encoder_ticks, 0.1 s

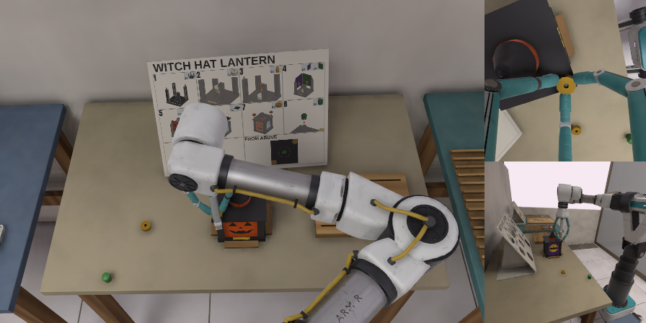R joints 94 53 -83 130 93 -95 -54, 483 -170 132, 0 0 -100, -66 75 0, 18, tips 0 -15 198, 15 8 199, -12 7 198. Torso joints 284. Base. Camera 8 -271 1048, 55 4 -83, 1 -100 -4
3123,2651,1101,3530,3109,968,1435,18,0,-15,198,15,8,199,-12,7,198,284,0,0,2048

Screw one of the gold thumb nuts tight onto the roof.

3124,2652,1102,3533,3110,966,1841,4,0,-4,195,-1,0,192,1,-1,193,284,0,0,2048
